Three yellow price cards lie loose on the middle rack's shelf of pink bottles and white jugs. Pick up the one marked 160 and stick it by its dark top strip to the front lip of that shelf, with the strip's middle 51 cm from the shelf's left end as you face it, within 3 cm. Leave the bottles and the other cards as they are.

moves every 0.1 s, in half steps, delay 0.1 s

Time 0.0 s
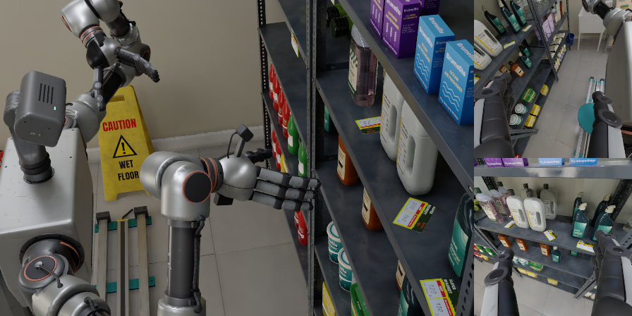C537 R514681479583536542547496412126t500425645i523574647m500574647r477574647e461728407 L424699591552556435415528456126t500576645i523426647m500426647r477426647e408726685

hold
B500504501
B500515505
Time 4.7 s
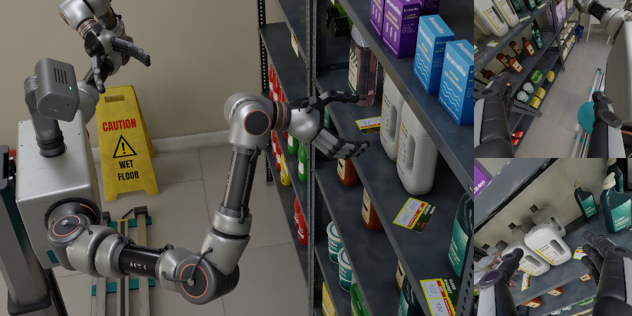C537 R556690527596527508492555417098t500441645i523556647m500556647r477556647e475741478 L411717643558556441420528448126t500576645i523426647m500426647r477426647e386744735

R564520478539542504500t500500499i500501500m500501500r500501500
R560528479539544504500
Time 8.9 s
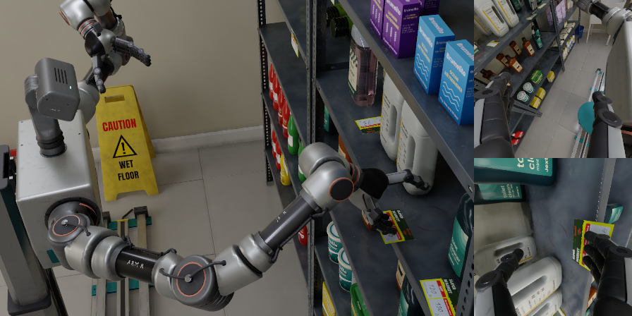C537 R577733514580559513442581491100t500441645i523558647m500558647r477558646e471744470 L411717643558556441420528448126t500576645i523426647m500426647r477426647e386744735

R438498487503500477500
R430502486505500475500
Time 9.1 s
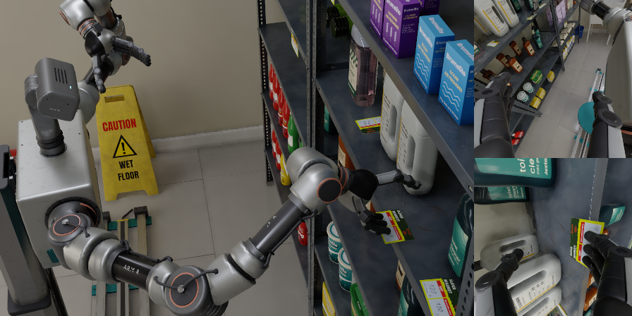C537 R571733512584552514449585492098t500441645i523558647m500557647r477557646e465747462 L411717643558556441420528448126t500576645i523426647m500426647r477426647e386744735

R436504489503498477500
R461502494503498488500
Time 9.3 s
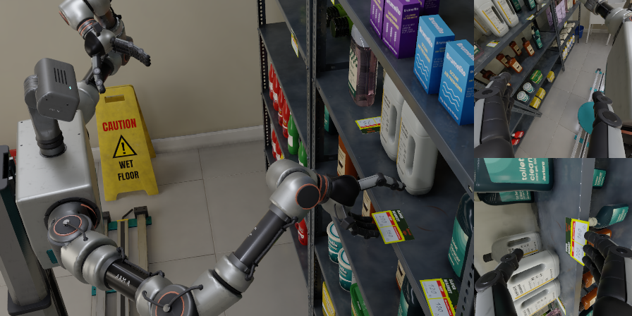C537 R564733511589544514457590493098t500441645i523558647m500557647r477557646e459750454 L411717643558556441420528448126t500576645i523426647m500426647r477426647e386744735

R488500499
R500502502500500500500
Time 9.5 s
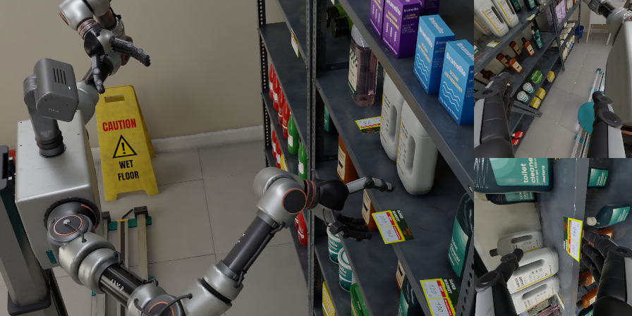C537 R562733511589542515458591493098t500441645i523558647m500557647r477557646e458751453 L411717643558556441420528448126t500576645i523426647m500426647r477426647e386744735

R502502502
hold
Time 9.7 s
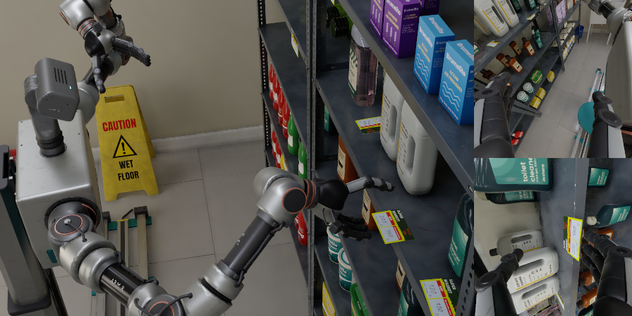C537 R562733511589542515458591493098t500441645i523558647m500557647r477557646e458751453 L412717643558556441420528448126t500576645i523426647m500426647r477426647e386744735

hold
hold
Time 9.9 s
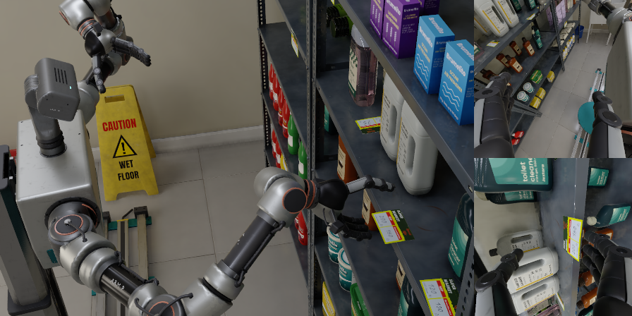C537 R562733511589542515458591493098t500441645i523558647m500557647r477557646e458751453 L411717643558556441420528448126t500576645i523426647m500426647r477426647e386744735

R496514502501500492500t500505500i500494500m500494500r500494500
R492530503504500481500t500511500i500489500m500488500r500488500
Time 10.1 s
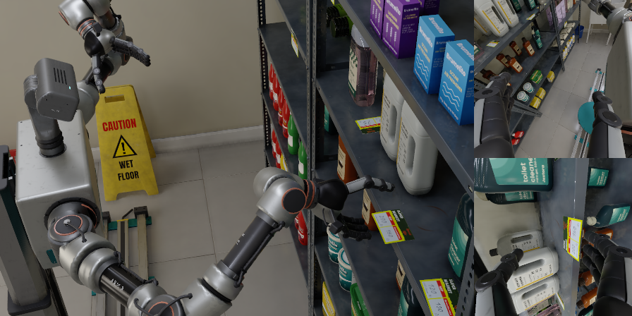C537 R562734511590540515460592493097t500442645i523557647m500556646r477557646e457752452 L411717643558556441420528448126t500576645i523426647m500426647r477426647e386744735

R488544503505500471500t500511500i500488500m500488500r500487500
R484550504504500467500t500509500i500488500m500488500r500487500
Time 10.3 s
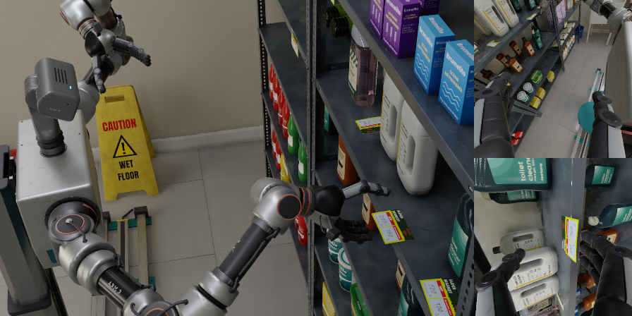C537 R561739511594530515470595495082t500449645i523549647m500548646r477548646e452755448 L411717643558556441420528448126t500576645i523426647m500426647r477426647e386744735

R487552506506500465500t500506500i500488500m500488500r500488500
R495550509506498467500t500505500i500488500m500488500r500488500
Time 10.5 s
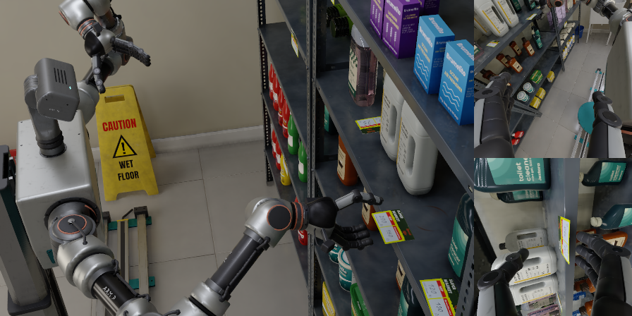C537 R559744512597517515483599497072t500452645i523543647m500542646r477541646e448758445 L411717643558556441420528448126t500576645i523426647m500426647r477426647e386744735

R507544509505498471500t500506500i500488500m500488500r500488500
R519534506503500477500t500508500i500488500m500488500r500488500
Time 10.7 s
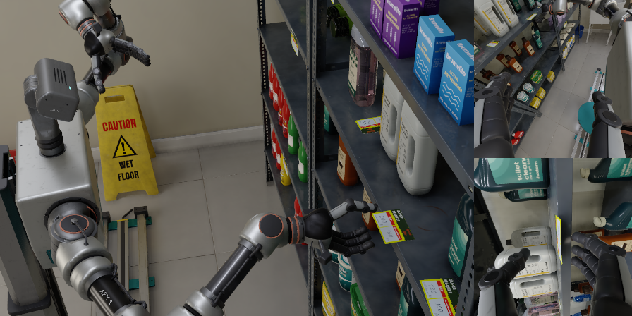C537 R560748513598506517494600499063t500454645i523536647m500535647r477534646e446760443 L411717643558556441420528448126t500576645i523426647m500426647r477426647e386744735

R525518505501500488500t500510500i500489500m500490500r500490500
R529506505500500496500t500512500i500495500m500495500r500495500
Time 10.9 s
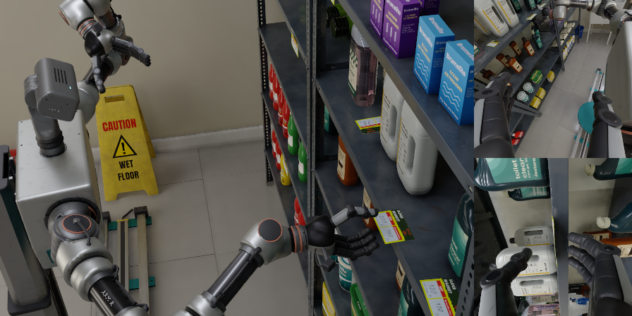C537 R563751513599501517499600500052t500459645i523529647m500528647r477528646e447762444 L411717643558556441420528448126t500576645i523426647m500426647r477426647e386744735

R527502503t500512500i500496500m500496500r500497500
R521500504t500512500i500498500
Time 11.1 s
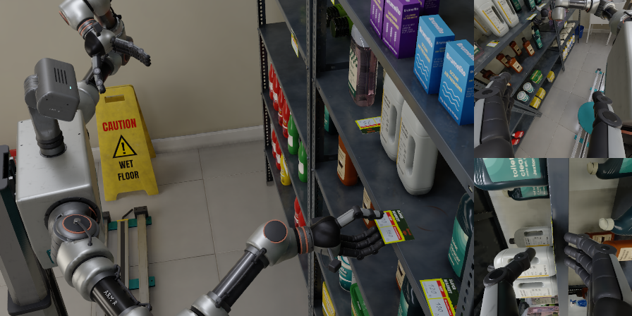C537 R566751514599500517500600500043t500465645i523527647m500526647r477526646e449763446 L411717643558556441420528448126t500576645i523426647m500426647r477426647e386744735

Rt500505499i500495499m500496499r500496499
R502500500t500501500i500499500m500499500r500499500
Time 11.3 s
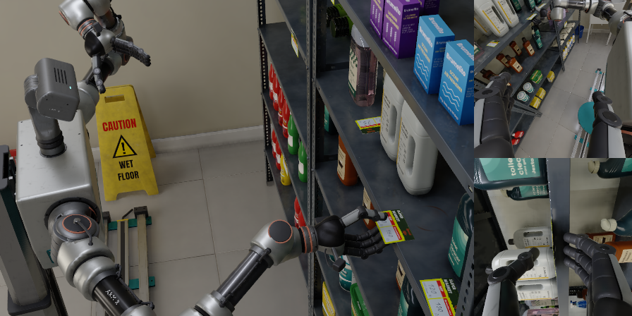C537 R567751514599500517500600500036t500471645i523525647m500524646r477525646e450763446 L411717643558556441420528448126t500576645i523426647m500426647r477426647e386744735

Rt500501500
Rt500509498i500496499m500496499r500497499
Rt500509500i500492500m500492500r500492500
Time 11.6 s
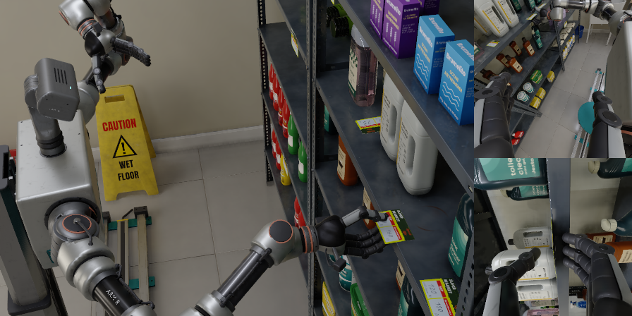C537 R567751514599500517500600500036t500471645i523524646m500524646r477524646e450763446 L411717643558556441420528448126t500576645i523426647m500426647r477426647e386744735

Rt500514501i500494502r500494502
Rt500513501i500494502m500492501r500494502
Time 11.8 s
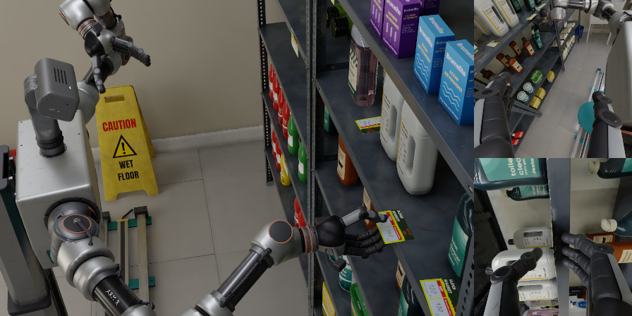C537 R567751514599500517500600500025t500477644i523520646m500520646r477520646e450763446 L411717643558556441420528448126t500576645i523426647m500426647r477426647e386744735

Rt500514499i500493501m500491499r500493501
Rt500512498i500490499m500490498r500491499
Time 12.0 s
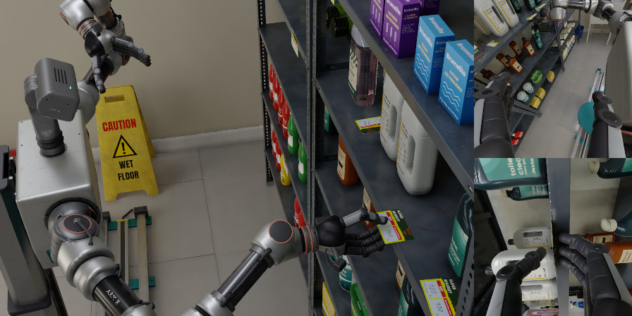C537 R567751514599500517500600500014t500484645i523517648m500516647r477517648e450763446 L411717643558556441420528448126t500576645i523426647m500426647r477426647e386744735

Rm500490498r500492499
hold
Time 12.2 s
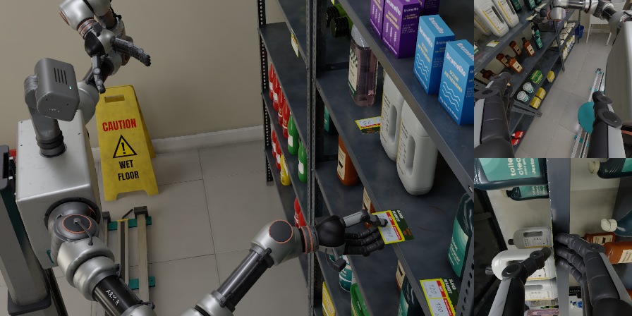C537 R567751514599500517500600500001t500491644i523511647m500510645r477512647e450763446 L411717643558556441420528448126t500576645i523426647m500426647r477426647e386744735

hold
hold
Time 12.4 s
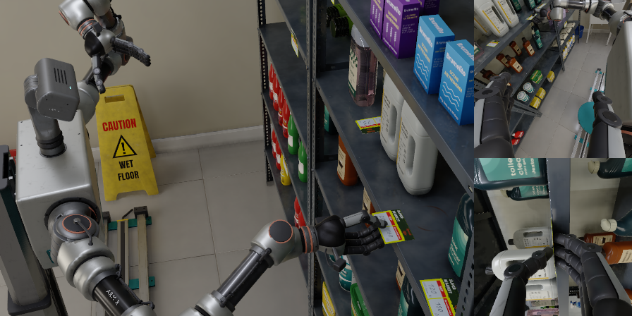C537 R567751514599500517500600500000t500491644i523509647m500508646r477509647e450763446 L411717643558556441420528448126t500576645i523426647m500426647r477426647e386744735

Rt500503499
hold
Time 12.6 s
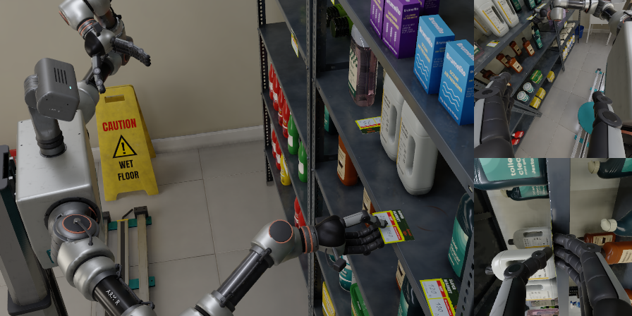C537 R567751514599500517500600500000t500491644i523508647m500508646r477509647e450763446 L411717643558556441420528448126t500576645i523426647m500426647r477426647e386744735

hold
hold
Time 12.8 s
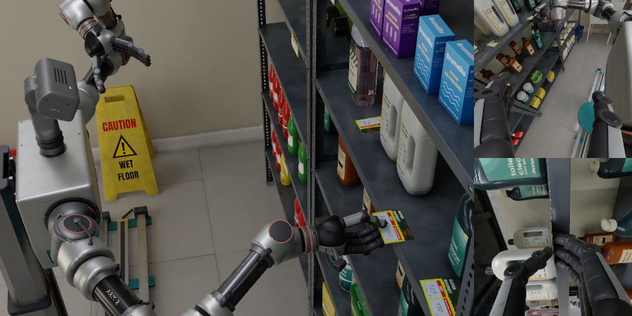C537 R567751514599500517500600500000t500491644i523508647m500508646r477509647e450763446 L411717643558556441420528448126t500576645i523426647m500426647r477426647e386744735

hold
hold
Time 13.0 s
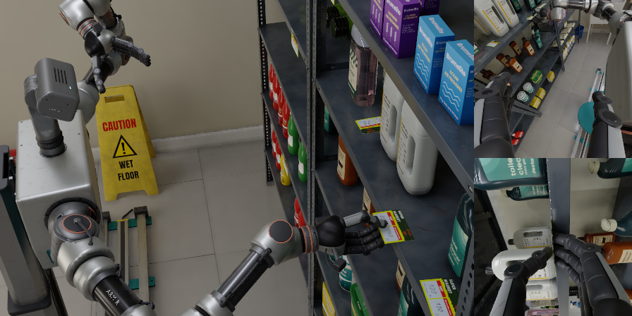C537 R567751514599500517500600500000t500491644i523508647m500508646r477509647e450763446 L411717643558556441420528448126t500576645i523426647m500426647r477426647e386744735

hold
hold
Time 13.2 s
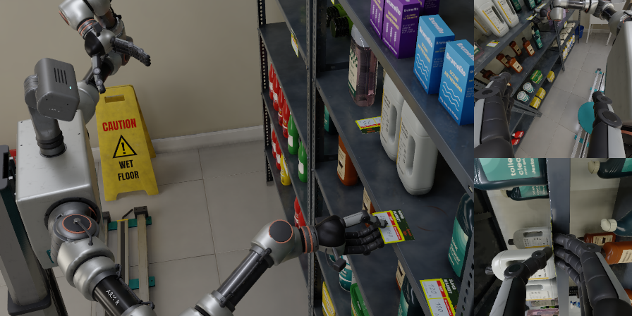C537 R567751514599500517500600500000t500491644i523508647m500508646r477509647e450763446 L411717643558556441420528448126t500576645i523426647m500426647r477426647e386744735

hold
hold
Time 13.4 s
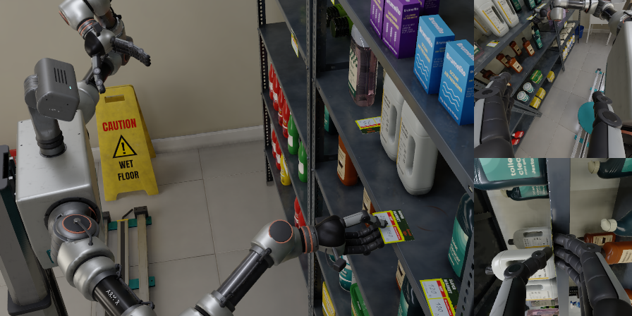C537 R567751514599500517500600500000t500491644i523508647m500508646r477508647e450763446 L411717643558556441420528448126t500576645i523426647m500426647r477426647e386744735

hold
hold
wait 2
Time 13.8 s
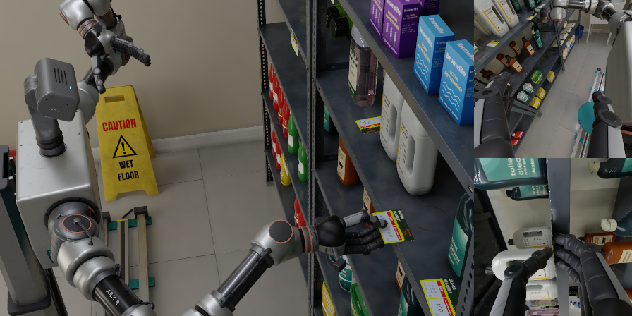C537 R567751514599500517500600500000t500491644i523508647m500508646r477508647e450763446 L411717643558556441420528448126t500576645i523426647m500426647r477426647e386744735

hold
hold
hold
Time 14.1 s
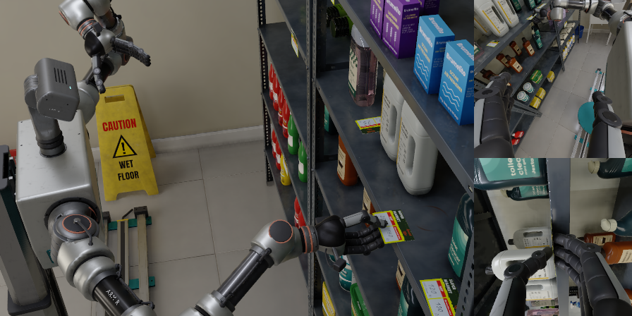C537 R567751514599500517500600500000t500491644i523508647m500508646r477508647e450763446 L411717643558556441420528448126t500576645i523426647m500426647r477426647e386744735

hold
hold
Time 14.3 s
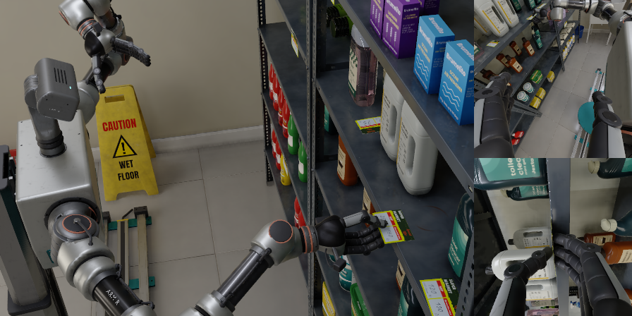C537 R567751514599500517500600500000t500491644i523508647m500508646r477508647e450763446 L411717643558556441420528448126t500576645i523426647m500426647r477426647e386744735

hold
Re502518504
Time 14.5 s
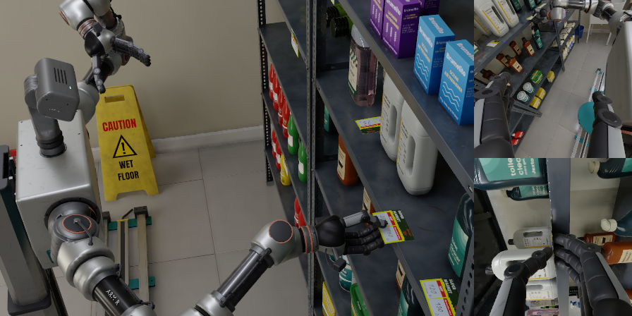C537 R567751514599500517500600500000t500491644i523508647m500508646r477508647e450763446 L411717643558556441420528448126t500576645i523426647m500426647r477426647e386744735

R500500502e505536507
Re505544509
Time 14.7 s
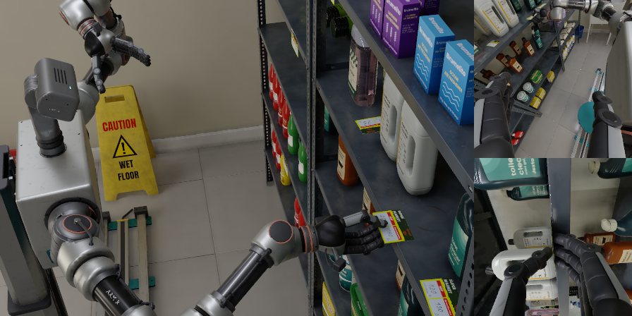C537 R567751514599501517500600500000t500491644i523508647m500508646r477508647e450767447 L411717643558556441420528448126t500576645i523426647m500426647r477426647e386744735

Re506552513
Re506554515
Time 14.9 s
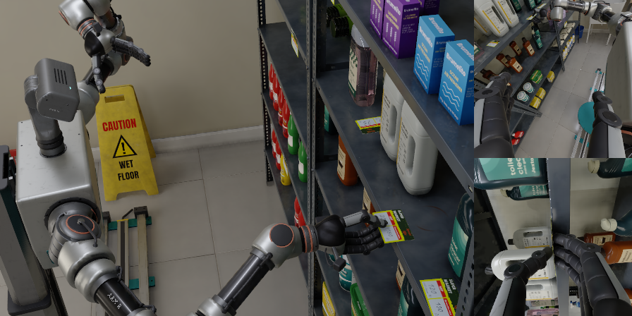C537 R567751514599501517499600500000t500491644i523508647m500508646r477508647e451772448 L411717643558556441420528448126t500576645i523426647m500426647r477426647e386744735

Re506556519
Re507558523
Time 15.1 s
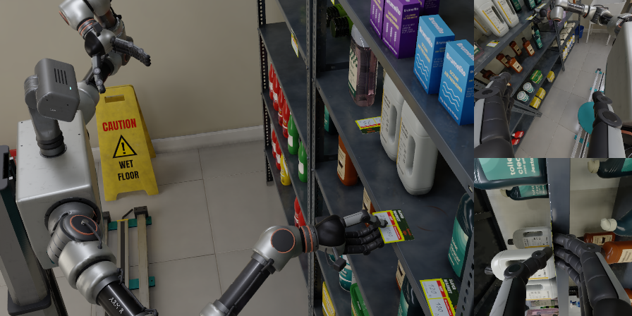C537 R567751514599501517499600500000t500491644i523508647m500508646r477508647e452778450 L411717643558556441420528448126t500576645i523426647m500426647r477426647e386744735

Re508568531
Re511572539
